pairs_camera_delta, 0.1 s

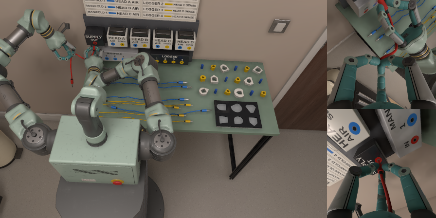R -365 -309 1349, -16 -80 58, -87 39 29, 8, tips 0 -15 147, 8 5 145, -9 7 147. L -457 -261 1273, 38 50 78, 92 -11 -38, 0, tips 0 6 133, 10 -7 133, -6 -4 134. Base. Camera 2035, 5 -53 -85

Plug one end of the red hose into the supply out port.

R: position x=+0 y=-2 z=+0 rotation rx=+0.0 ry=+0.2 rz=+0.1 grip=-8 thumb thumb_x=+0 thumb_y=+12 thumb_z=-6 index index_x=-12 index_y=-7 index_z=-7 middle middle_x=+14 middle_y=-9 middle_z=-9 | L: position x=+0 y=-1 z=+1 grip=-1 thumb thumb_x=+0 thumb_y=-5 thumb_z=-3 index index_x=-6 index_y=+5 index_z=-4 middle middle_x=+6 middle_y=+5 middle_z=-5 | base forward=+0 left=+0 turn_left=+0.0
